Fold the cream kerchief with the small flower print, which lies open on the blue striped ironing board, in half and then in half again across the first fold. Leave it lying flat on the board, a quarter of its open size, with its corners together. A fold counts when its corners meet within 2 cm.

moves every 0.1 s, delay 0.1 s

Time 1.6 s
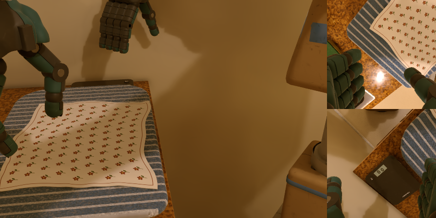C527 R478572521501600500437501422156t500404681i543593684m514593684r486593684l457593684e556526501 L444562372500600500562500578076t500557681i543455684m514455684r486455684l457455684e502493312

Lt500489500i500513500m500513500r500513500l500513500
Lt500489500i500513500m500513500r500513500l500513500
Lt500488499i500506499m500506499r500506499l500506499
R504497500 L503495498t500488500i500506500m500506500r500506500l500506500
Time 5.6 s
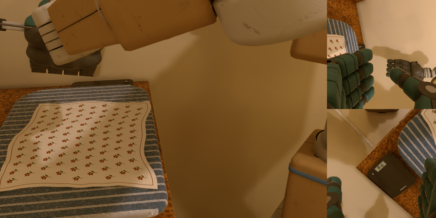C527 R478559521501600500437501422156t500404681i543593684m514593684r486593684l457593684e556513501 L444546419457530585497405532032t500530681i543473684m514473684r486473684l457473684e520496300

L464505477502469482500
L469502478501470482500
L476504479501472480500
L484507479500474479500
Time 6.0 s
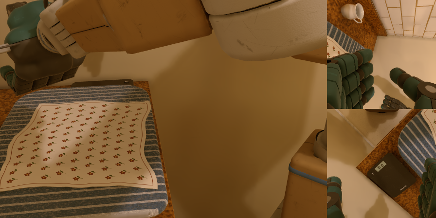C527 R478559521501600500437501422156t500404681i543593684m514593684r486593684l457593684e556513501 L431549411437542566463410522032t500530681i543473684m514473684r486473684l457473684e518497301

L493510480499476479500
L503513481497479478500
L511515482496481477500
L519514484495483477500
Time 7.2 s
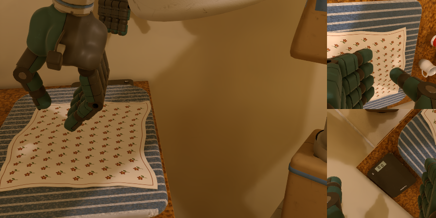C527 R478559521501600500437501422156t500404681i543593684m514593684r486593684l457593684e556513501 L457565392477596513403478492032t500530681i543473684m514473684r486473684l457473684e508494308

L529493490493498487500
L526493491493499489500
L522493492494500491500
L518493493496500493500
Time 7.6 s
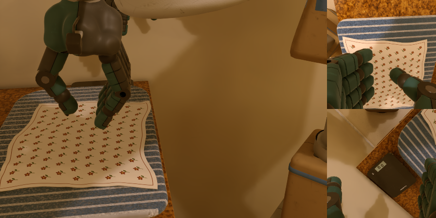C527 R478559521501600500437501422156t500404681i543593684m514593684r486593684l457593684e556513501 L469563388493600504401494492032t500530681i543473684m514473684r486473684l457473684e506495310

L514494494497500494500
L511495495498500496500
L507496497499500498500
hold
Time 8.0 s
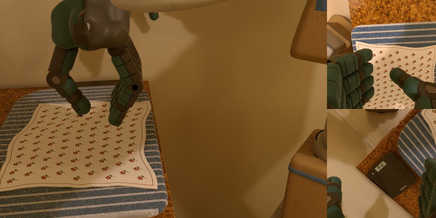C527 R478559521501600500437501422156t500404681i543593684m514593684r486593684l457593684e556513500 L473562387500600500400500492032t500530681i543473684m514473684r486473684l457473684e505493310

hold
hold
hold
L513516500
L525535502
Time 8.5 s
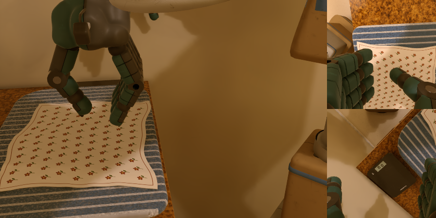C527 R478559521501600500437501422156t500404681i543593684m514593684r486593684l457593684e556513500 L474565387500600500400500492032t500530681i543473684m514473684r486473684l457473684e506498310

L531543503
L530542503
L530542503
L528539504499500500500
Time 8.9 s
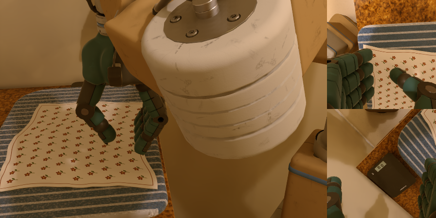C527 R478559521501600500437501422156t500404681i543593684m514593684r486593684l457593684e556513501 L487584388500600501400500492032t500530681i543473684m514473684r486473684l457473684e522531314

L518523503
L507507501
hold
hold
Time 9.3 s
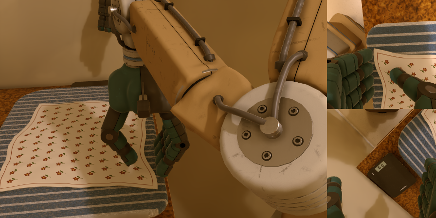C527 R478559521501600500437501422156t500404681i543593684m514593684r486593684l457593684e556513501 L491591389500600500400500492032t500530681i543473684m514473684r486473684l457473684e530542318

hold
hold
hold
L501498501
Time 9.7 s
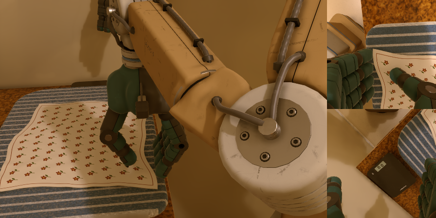C527 R478559521501600500437501422156t500404681i543593684m514593684r486593684l457593684e556513500 L491591389500600500400500492032t500530681i543473684m514473684r486473684l457473684e530542318

hold
hold
hold
hold
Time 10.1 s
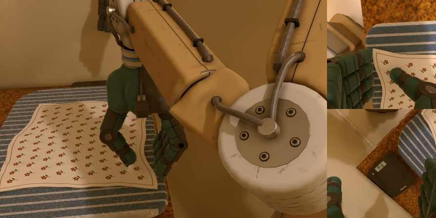C527 R478559521501600500437501422156t500404681i543593684m514593684r486593684l457593684e556513500 L491591389500600500400500492032t500530681i543473684m514473684r486473684l457473684e530542318

L501508500
L500516501
L501517501
L501512501500500500500
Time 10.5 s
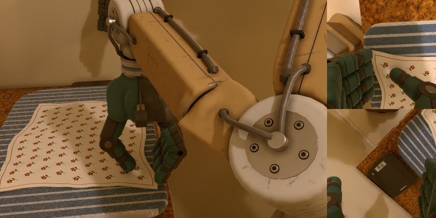C527 R478559521501600500437501422156t500404681i543593684m514593684r486593684l457593684e556513500 L490597389501600500400501492032t500530681i543473684m514473684r486473684l457473684e535547322

L502509500
L502507500
hold
Lt500502501
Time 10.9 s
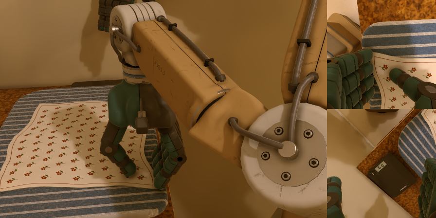C527 R478559521501600500437501422156t500404681i543593684m514593684r486593684l457593684e556512500 L490598390499600500400499492031t500529680i543473684m514473684r486473684l457473684e536549323

hold
hold
L502504499i500499500m500499500
L502502499r500499500l500499500
hold
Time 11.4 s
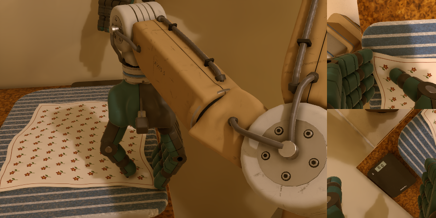C527 R478559521501600500437501422156t500404681i543593684m514593684r486593684l457593684e556512500 L490598390499600500400499492031t500529680i543473684m514473684r486473684l457473684e536548323

Lt500503501
hold
hold
L501502499t500499501i500503500m500503500r500503500l500503500
